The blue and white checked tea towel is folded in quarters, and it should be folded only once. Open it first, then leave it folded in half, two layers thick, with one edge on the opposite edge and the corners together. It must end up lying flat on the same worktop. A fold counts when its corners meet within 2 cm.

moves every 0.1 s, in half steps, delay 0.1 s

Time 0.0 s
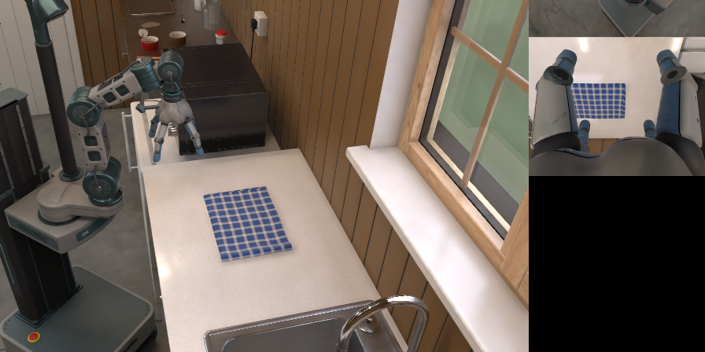C538 R441750601500600500550500587160t500407658i593500658m500593658r407500658e378719597

hold
R504500500
R509502501
R520506501
R532510500
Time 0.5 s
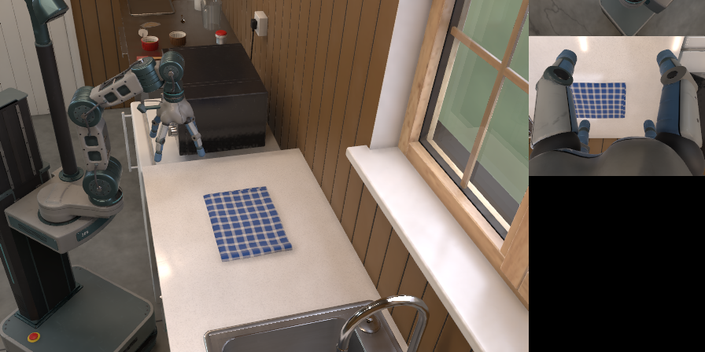C538 R443751601500600500550500587160t500407658i593500658m500593658r407500658e380719597

R546516502
R556520502
R565524501
R573530500
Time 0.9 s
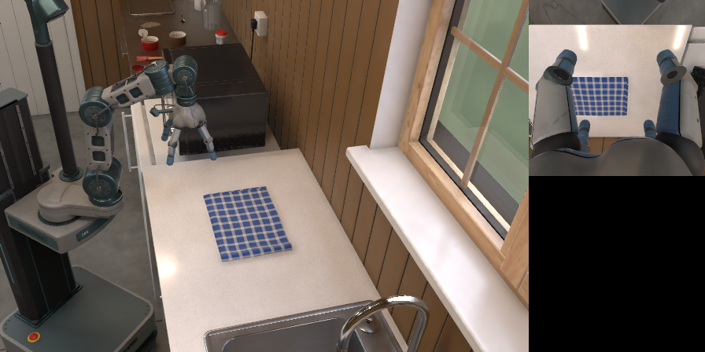C538 R453754601500600500550500587160t500407658i593500658m500593658r407500658e386719597

R575536501
R577540500
R578546502
R576552503
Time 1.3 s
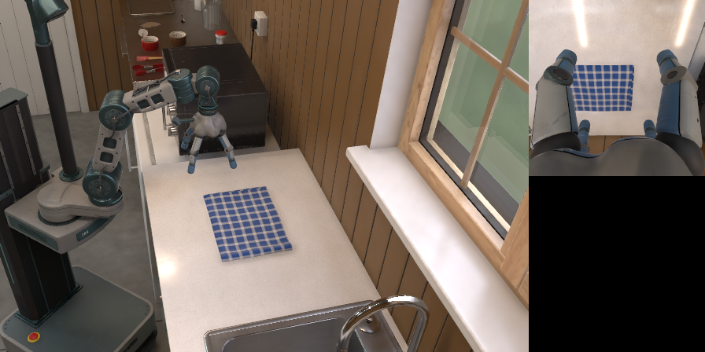C538 R469762601499600500550500587160t500407658i593500658m500593658r407500658e400722598

R572558504
R566562504499502498500
R557566503
R550570502
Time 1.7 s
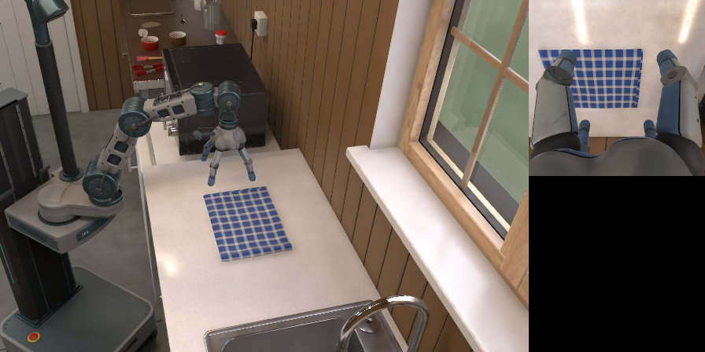C538 R485776602499600500550501586160t500407658i593500658m500593658r407500658e416729599

R541570501
R534570500
R526566501
R520564501
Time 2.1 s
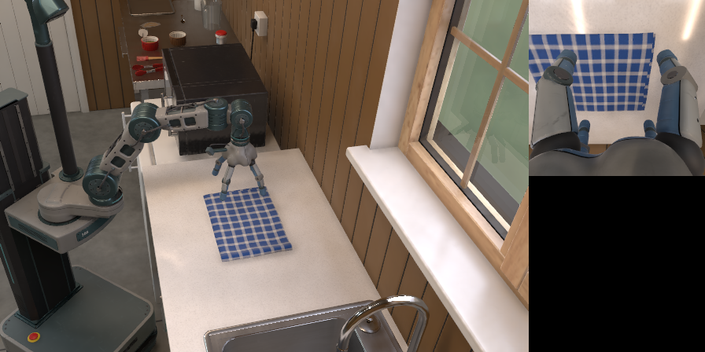C538 R492789602499600500551500586160t500407658i593500658m500593658r407500658e421732598

R513560501
R507554502
R504546499
R502536499
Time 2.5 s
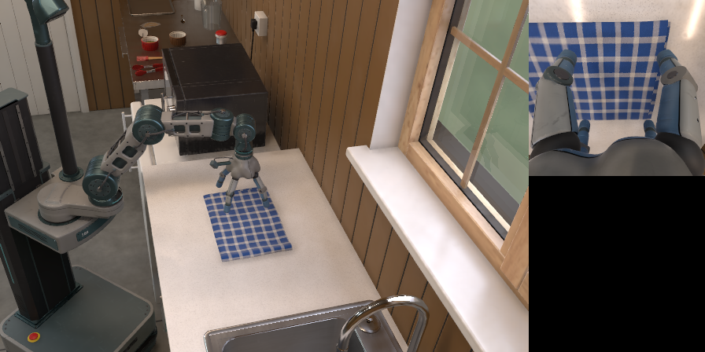C538 R495802602500600500551500586160t500407658i593500658m500593658r407500658e423734599

R502526499
R500516500
R500510500
hold
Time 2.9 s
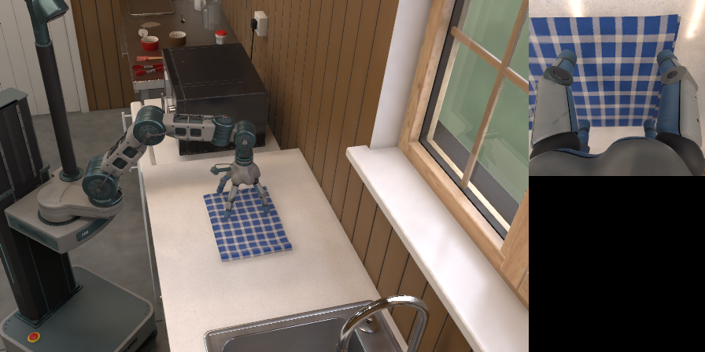C538 R495807602500600500551500586160t500407658i593500658m500593658r407500658e424734599

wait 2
R500500500
R500504500
R500506500
R500508500
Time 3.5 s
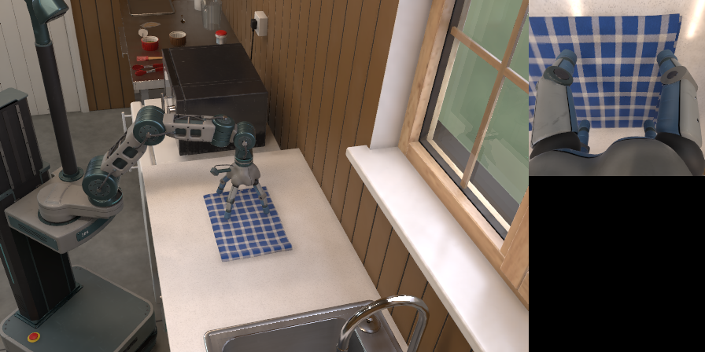C538 R495808602500600500551500586160t500407658i593500658m500593658r407500658e424734599

R500508500
R499508498
R497508499
R498508501
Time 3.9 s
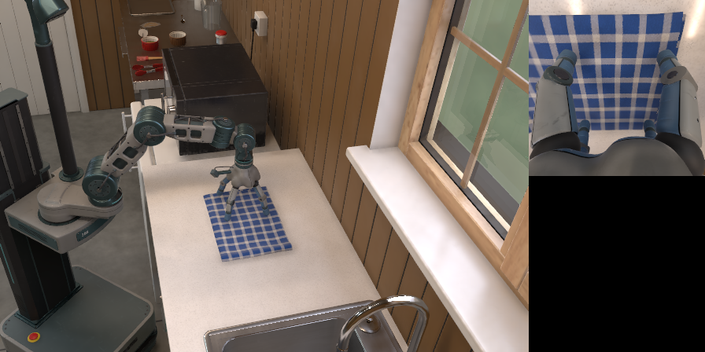C538 R495810602500600500551500586160t500407658i593500658m500593658r407500658e424734598

R501506502
R502506499
R500508500
R500508500
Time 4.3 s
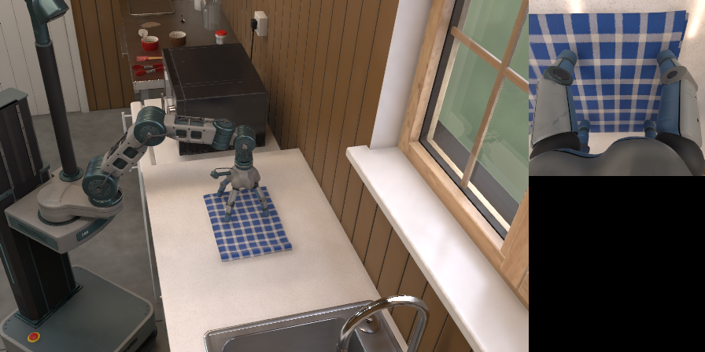C538 R495811602500600500550500586160t500407658i593500658m500593658r407500658e424735599

R500508500
R500508500
R499508498
R499508498
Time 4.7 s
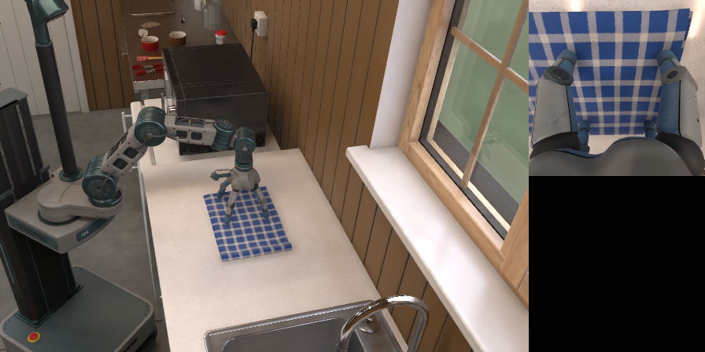C538 R495813602500600500550500586160t500407658i593500658m500593658r407500658e424735598

R500500500
hold
hold
hold
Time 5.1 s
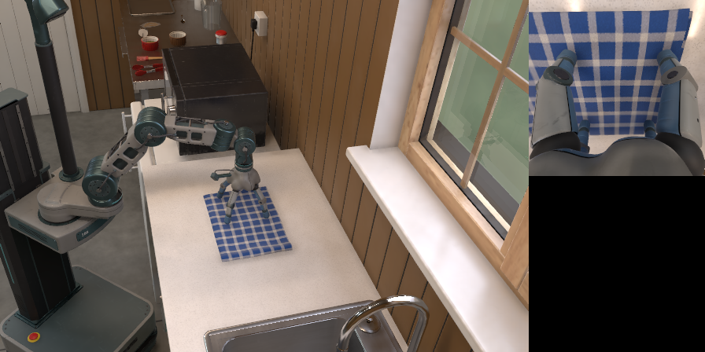C538 R495812602500600500551500586160t500407658i593500657m500593657r407500658e425735598

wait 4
R500502500
R500504500
hold
R496504501
R495504504
R490504508
R487504511500500500500
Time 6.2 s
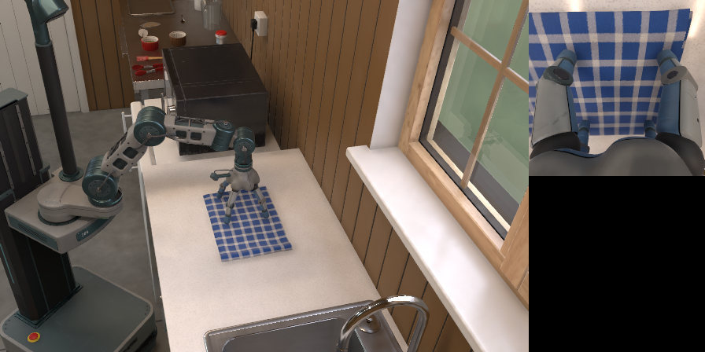C538 R495813602500600500551500586160t500407657i593500657m500593657r407500657e424735598

R484502513
R482504514
R484504515
R486502514
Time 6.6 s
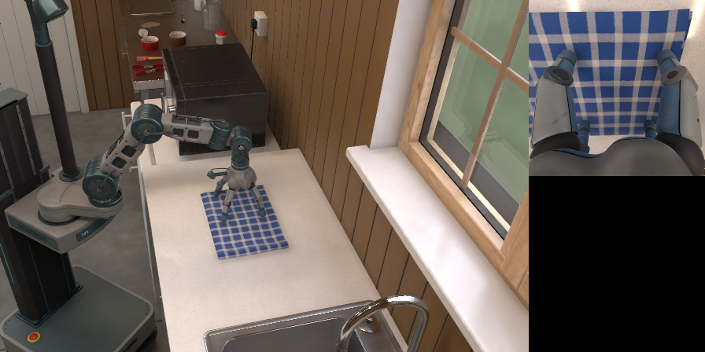C538 R491813605500600500551500586160t500406657i593500657m500593657r406500657e421732599

R489504511
R491504505
hold
hold
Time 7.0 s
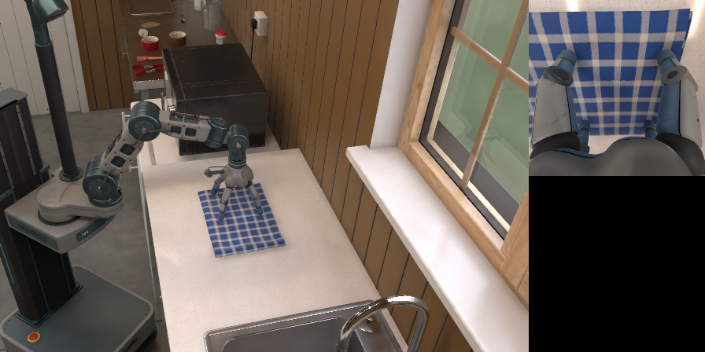C538 R490813606500600500551500586160t500406657i593500657m500593657r406500657e420731600

R499504503
hold
Ri501500500
hold
R498504501
R495502504
R491504505
R488504509
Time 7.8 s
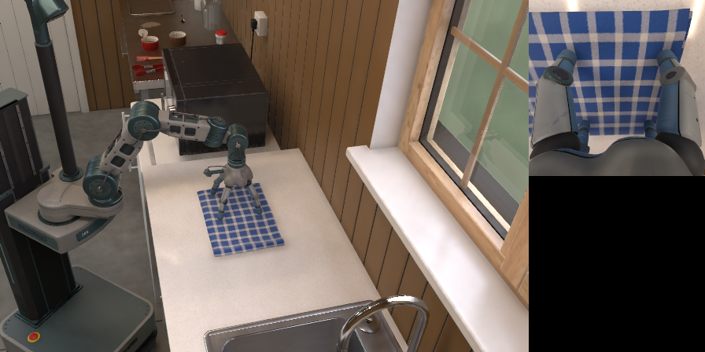C538 R489813607500600500551500586160t500406657i593500658m500593657r406500657e420731600

R485504512
R482504515
R478504519
R474504521i501500499
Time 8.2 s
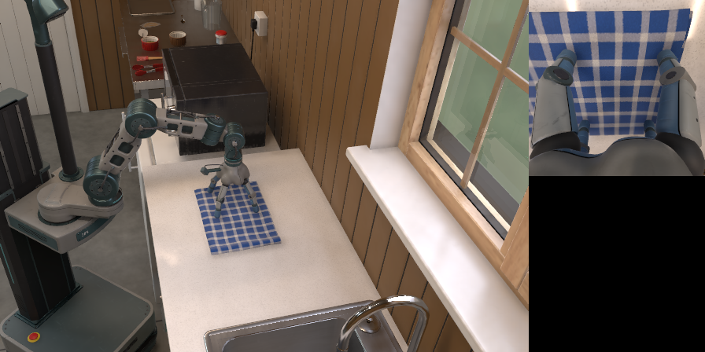C538 R485813610500600500551500586160t500406657i593500658m500593657r406500657e416729601

R471502524
R470504527
R466504528
R464502529
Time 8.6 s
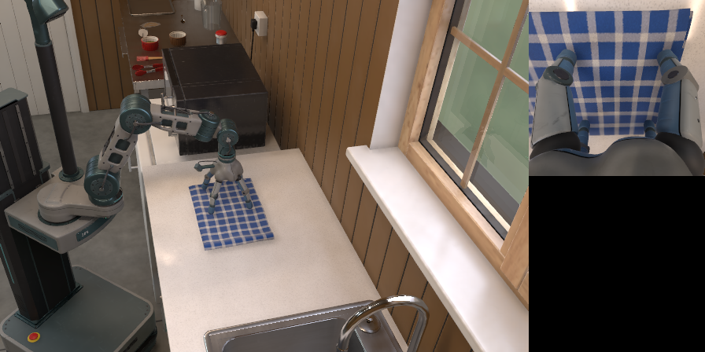C538 R479813615500600500551500586160t500406657i594500657m500593657r406500657e411726603

R464502529
R464504529
R464504529
R464502529
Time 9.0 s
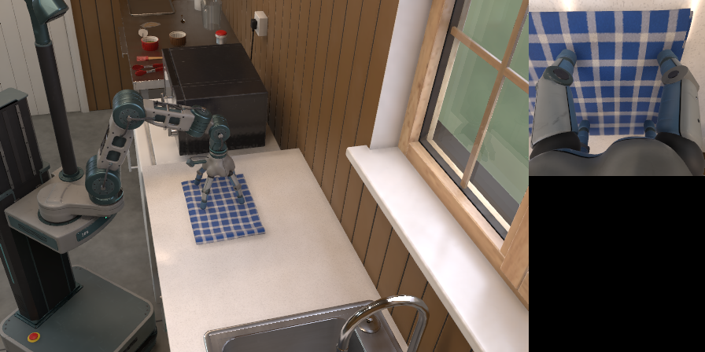C538 R473813620500600500551500586160t500406657i594500657m500593657r406500657e407724604

R464502529
R465504526
R469504525
R471504524
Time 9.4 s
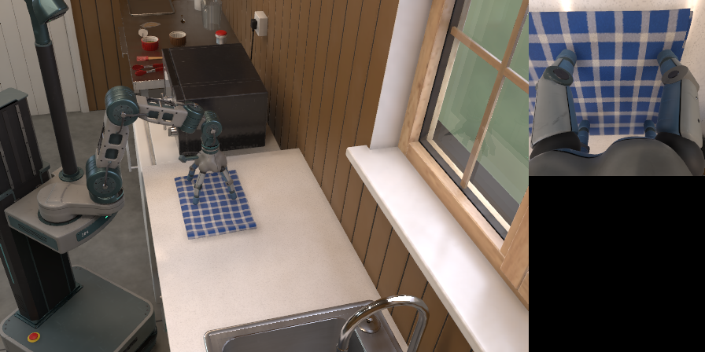C538 R466813626500600500551500586160t500406657i594500657m500593657r406500657e402722606

R474502521
R475502518
R481504516
R484504515
